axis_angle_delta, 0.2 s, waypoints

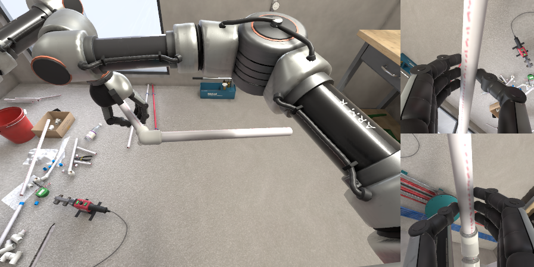R 525 148 1021, 11 -19 -98, 51 -83 22, 19, tips 0 -20 144, 23 16 147, 0 16 147, -23 16 147. L 764 295 1017, 11 -19 -98, -51 83 -22, 18, tips 0 21 144, 23 -15 147, 0 -15 147, -23 -15 147. Base. Head -5 48. Camera 130 -9 1379, 67 -6 -74, -9 -100 0

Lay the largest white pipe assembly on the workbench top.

right position: -0.2 0.2 0.1; rotation: -0.38 -0.21 0.90 0.8; gripper: 0.5; thumb: 0.0 2.4 -1.0; index: 0.0 -1.7 -0.8; middle: 0.0 -1.7 -0.7; ring: 0.0 -1.7 -0.7
left position: -0.2 0.2 0.1; rotation: -0.88 -0.48 -0.02 0.2; gripper: 0.5; thumb: 0.0 -2.5 -1.0; index: 0.0 1.7 -0.7; middle: 0.0 1.7 -0.7; ring: 0.0 1.5 -0.6
base: -0.6 -5.8 -2.2
